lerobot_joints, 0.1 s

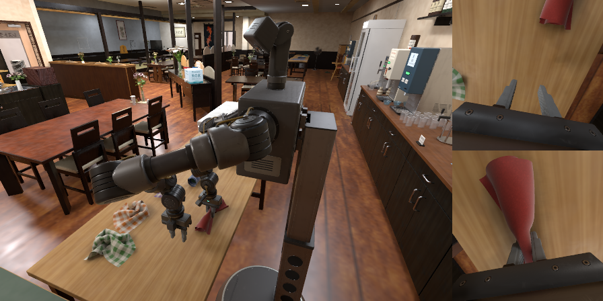R joints 61 -3 -120 90 -61 -28 95, 319 -14 14, 0 0 -100, 100 -4 0, 15. L joints 75 32 -122 117 -58 -29 78, 355 236 98, 0 0 -100, -100 3 0, 44. Torso joints 912. Base. Camera -57 804 841, 30 -84 -45, -94 -34 0
{"right_j1.pos": 61.5, "right_j2.pos": -3.0, "right_j3.pos": -120.2, "right_j4.pos": 89.7, "right_j5.pos": -61.2, "right_j6.pos": -28.1, "right_j7.pos": 95.1, "right_grip.pos": 13, "left_j1.pos": 75.3, "left_j2.pos": 32.5, "left_j3.pos": -122.3, "left_j4.pos": 117.2, "left_j5.pos": -58.1, "left_j6.pos": -28.8, "left_j7.pos": 78.3, "left_grip.pos": 40, "t1.pos": 911.9, "forward.pos": 0.0, "left.pos": 0.0, "turn_left.pos": 0.0}

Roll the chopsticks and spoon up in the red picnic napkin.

{"right_j1.pos": 62.2, "right_j2.pos": -2.9, "right_j3.pos": -119.7, "right_j4.pos": 91.1, "right_j5.pos": -62.3, "right_j6.pos": -28.1, "right_j7.pos": 96.4, "right_grip.pos": 9, "left_j1.pos": 75.3, "left_j2.pos": 32.5, "left_j3.pos": -122.3, "left_j4.pos": 117.2, "left_j5.pos": -58.1, "left_j6.pos": -28.8, "left_j7.pos": 78.4, "left_grip.pos": 40, "t1.pos": 912.0, "forward.pos": 0.0, "left.pos": 0.0, "turn_left.pos": 0.0}
